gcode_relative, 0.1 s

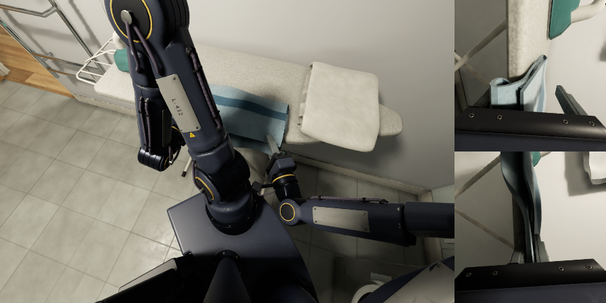R 251 254 892, 27 96 -7, 5 6 100, 14. L 83 472 895, 70 65 -30, 22 21 95, 96. Camera 0 57 1404, 20 39 -90, 89 -46 0

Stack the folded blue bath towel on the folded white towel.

T1 G91 G1 X0.0 Y0.0 Z0.0 A0.0 B0.0 C0.0 S10.8
T2 G91 G1 X-2.7 Y-2.4 Z1.8 A0.3 B-0.4 C0.0 S95.7
